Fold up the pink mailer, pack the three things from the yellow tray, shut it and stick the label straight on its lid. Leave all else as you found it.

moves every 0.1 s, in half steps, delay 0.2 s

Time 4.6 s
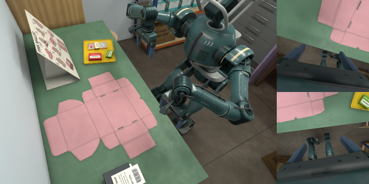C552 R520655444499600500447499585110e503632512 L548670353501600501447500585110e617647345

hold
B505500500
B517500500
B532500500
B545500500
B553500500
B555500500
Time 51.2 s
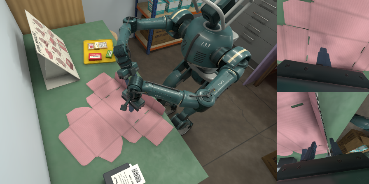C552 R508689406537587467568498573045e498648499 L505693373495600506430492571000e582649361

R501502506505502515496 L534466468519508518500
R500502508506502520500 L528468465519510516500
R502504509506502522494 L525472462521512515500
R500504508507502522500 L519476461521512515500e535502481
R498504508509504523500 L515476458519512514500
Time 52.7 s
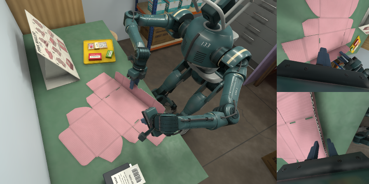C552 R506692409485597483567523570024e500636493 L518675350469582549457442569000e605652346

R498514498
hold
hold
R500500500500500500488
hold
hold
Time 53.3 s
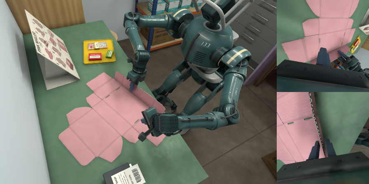C552 R505696409484597483567523571022e500638492 L518675350469582549457442569000e605652346

hold
R500500500500500500490
hold
hold
hold
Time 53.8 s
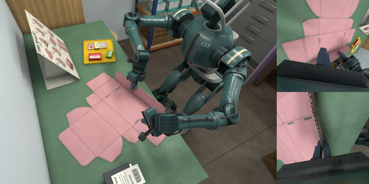C552 R505696409484597483567523571003e500638492 L518675350469582549457442569000e605652346

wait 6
R500498500
hold
hold
hold
R502500500 B501500500
R505500503 B502500500
R507500506 B504500500
R510500508 B506500500
R512500509 B509500500
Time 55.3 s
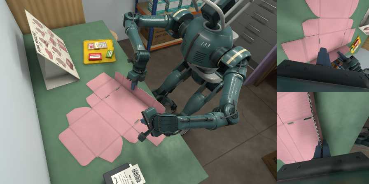C552 R505695409484597483567523571003e500638492 L518675349469582549457442569000e605652345

R516500510 B510500500
R520500513 B512500500
R523500515 B513500500
R523500515 B514500500
R525500516 B515500500
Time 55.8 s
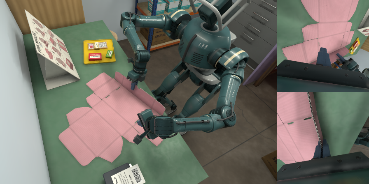C552 R505695409484597483567523571003e495637491 L513675346469582549457442569000e601652343

R525500518 B515500500
R525500518 B516500500
R525500518e501490504 B516500500
R525500516 B515500500
R525500516 B514500500
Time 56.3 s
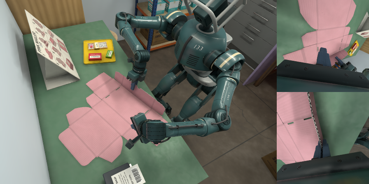C552 R505695409484597483567523571003e488637489 L506675342469582549457442569000e594652338

R523500515 B513500500
R520500513 B512500500
R516500512 B510500500
R514500509 B509500500
R511500506 B507500500
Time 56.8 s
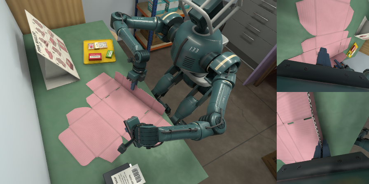C552 R505695409484597483567523571003e481635485 L500675337469582549457442569000e586652334

R507500504 B505500500
R505500503
hold
hold
hold
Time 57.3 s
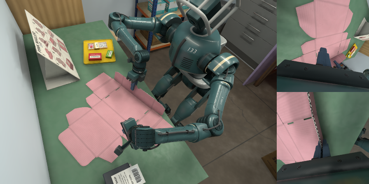C552 R505695409484597483567523571003e479635484 L498675336469582549457442569000e585652332

hold
R507500506500504500500 L498504502502498502500
R514500511500508500500 L495510503505496505500
R519498514498510500500 L493514503507496506500
R519496516498512498500 L491516502507496506500
R519494516498512498500 L489516504507496506500
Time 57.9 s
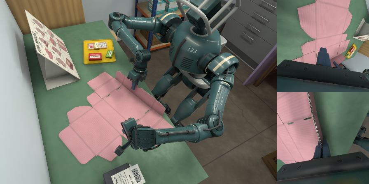C552 R507695410484597484569523569003e479635484 L497676337467580550457441568000e586654332

R521494517498512498500 L491520504507494506500
R525494518497512497500 L491522502507494508500
R526492520497512497500 L492522500507494508500
R524490520497512495500 L492522500509494506500
R522490519497512495500 L494524501509496506500
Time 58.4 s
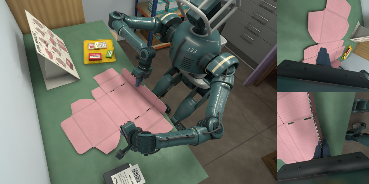C552 R512694415483597484577523560003e479634485 L495681337461575553457434562000e587659332

R517490516495510495500 L494528501507496504500
R510488512493508494500 L494528501508496502500
R502484509493506494500 L493530503508498500500
R499482506491502494500 L493530503508498500500
R497478503491500494500 L496530501508496500500
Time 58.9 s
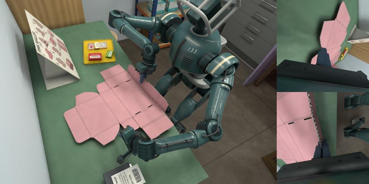C552 R518691420485597481583523551003e479633487 L493688337455569557458428554000e588664333

R497480503493500496500 L496528501508496502500
R500486502495500497500 L496528499506498501500
L496524499504498499500
R500500500 L498514500
L500504502502500500500
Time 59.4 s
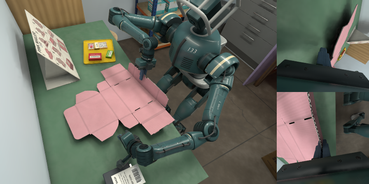C552 R517686421489596475585522548003e478633493 L492696337454564561457424548000e587669335

L500500500
hold
L498500502
L494500507
L491502512
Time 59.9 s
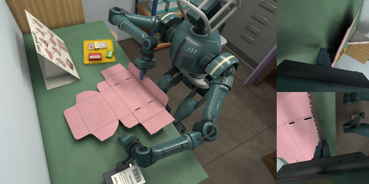C552 R517687421489596475585522548003e478633494 L491698337453564562456423546000e587669335

L488502518
L486502519
L486502519
R500502500 L486502519
R500508498502500502500 L486502517
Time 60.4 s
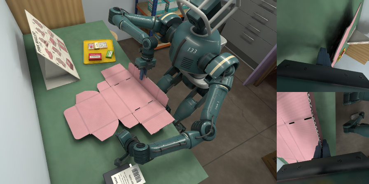C552 R517687421489596475585522548003e478633494 L489698341453564561456423547000e585670336

R501516496505500503500 L488502516
R503520495507500506500 L494502509e498494500
R503520497509500506500
R503522497511498506500
R503524497511498506500
